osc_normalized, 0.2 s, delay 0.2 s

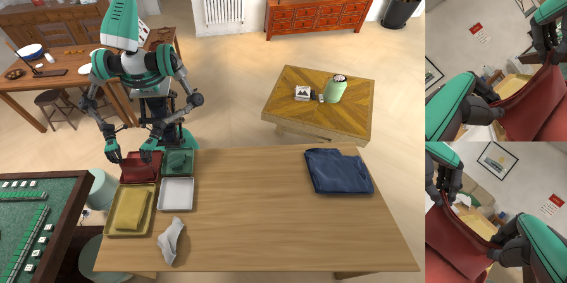R 576 -75 138, 51 21 -83, 77 31 56, 0, tips 16 38 126, 22 53 126, 5 52 127, -12 47 122, -27 49 109. L 578 73 137, 52 -21 -83, -77 31 -56, 0, tips 15 -39 126, 20 -55 126, 5 -54 126, -13 -47 122, -28 -49 109. Base. Camera 1215 569 1108, -61 -8 -79, -2 100 -9

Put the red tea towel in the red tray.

[-0.071, -0.001, -0.053, 0.000, 0.000, 0.000, 1.00, 0.000, 0.000, 0.000, 0.000, 0.000, 0.000, 0.000, 0.000, 0.000, 0.000, 0.000, 0.000, 0.000, 0.000, 0.000, -0.076, -0.004, -0.052, 0.000, 0.000, 0.000, 1.00, 0.000, 0.000, 0.000, 0.000, 0.000, 0.000, 0.000, 0.000, 0.000, 0.000, 0.000, 0.000, 0.000, 0.000, 0.000, 0.000, 0.000, 0.000]
